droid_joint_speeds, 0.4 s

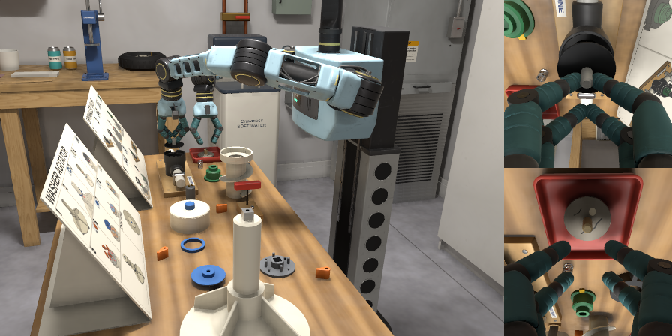R joints 88 84 -96 128 -86 75 43, 365 -268 73, 0 21 -98, -100 0 0, 32, tips 18 -24 131, 19 24 131, -19 23 131, -19 -24 131. L joints 108 -11 -115 56 -52 68 59, 497 -136 136, 0 -20 -98, 100 1 -1, 5, tips 19 9 130, 19 -12 130, -19 -7 130, -19 4 130. Torso joints 622. Base. Camera 636 1230 568, -26 -89 -37, -96 27 2

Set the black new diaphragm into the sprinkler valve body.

[0.00, 0.00, 0.00, 0.00, 0.00, 0.00, 0.00, 0.71, 0.000, 0.000, 0.000, 0.000, 0.000, 0.000, 0.000, 0.000, 0.000, 0.000, 0.000, 0.000, 0.00, -0.01, 0.00, -0.01, 0.00, 0.00, 0.00, 1.00, 0.000, 0.019, 0.009, 0.000, -0.032, 0.019, 0.000, -0.030, 0.017, 0.000, 0.030, 0.020, 0.000, 0.000, 0.000, 0.000]
